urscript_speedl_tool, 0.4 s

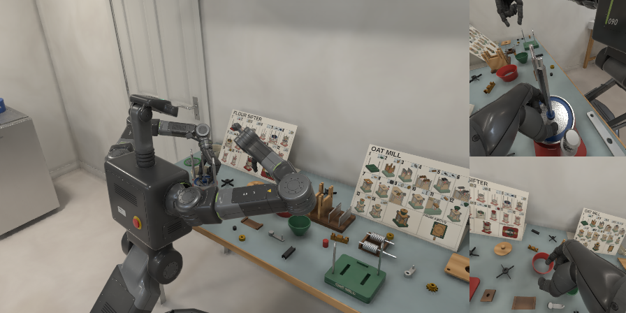R 60 729 1314, -17 94 29, 86 0 50, 18, tips 15 24 124, 15 70 126, 6 43 74, -10 40 66, -21 39 59. L -187 876 1501, -33 88 -35, -74 -1 67, 25, tips 15 -21 124, 15 -77 125, 6 -44 74, -10 -41 66, -21 -39 60. Base. Camera 991, -3 46 89, 100 6 0

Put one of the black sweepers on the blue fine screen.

speedl(in_tool([0.000, 0.000, 0.000, 0.00, 0.00, 0.00]), a=5) # right
rq_move(207) # right
set_thumb([0.000, 0.000, 0.000]) # right
set_index([0.000, 0.000, 0.000]) # right
set_middle([0.000, 0.000, 0.000]) # right
set_ring([0.000, 0.000, 0.000]) # right
set_little([0.000, 0.000, 0.000]) # right
speedl(in_tool([-0.007, -0.001, -0.061, 0.00, 0.00, 0.00]), a=5) # left
rq_move(192) # left
set_thumb([0.000, 0.000, 0.000]) # left
set_index([0.001, 0.007, 0.000]) # left
set_middle([0.000, 0.000, 0.000]) # left
set_ring([0.000, 0.000, 0.000]) # left
set_little([0.000, 0.000, 0.000]) # left
set_base([0.000, 0.000, 0.000])
